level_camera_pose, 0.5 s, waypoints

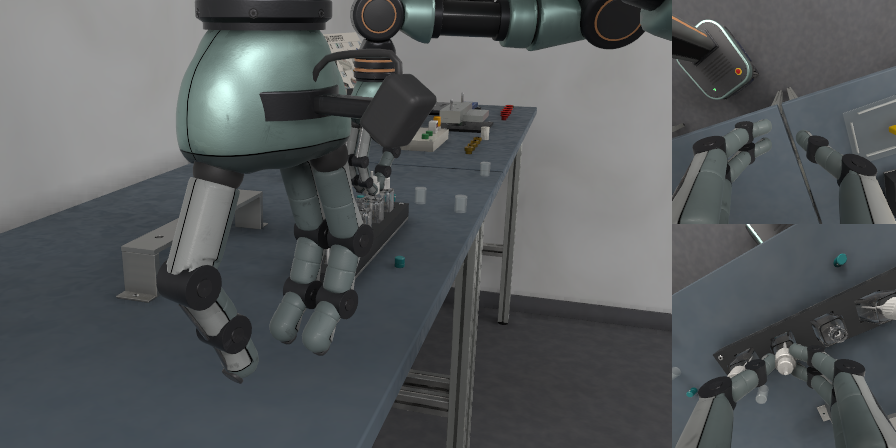R 54 232 1011, 0 100 1, -65 0 -76, 12, tips 0 -16 145, 12 14 146, -12 13 146. L -31 152 325, 0 100 0, -64 0 -77, 26, tips 0 22 146, 12 -21 146, -12 -21 147. Base. Camera 1164, 0 28 96, 100 0 0
R513558503500600501435500424012t500500500i500500500m500500500 L492538331500600500436500423026t500500500i500500500m500500500 B500500500

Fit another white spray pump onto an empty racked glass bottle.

R514558502500600501405499530000t500516493i500486494m500488495 Lt500501500m500499500
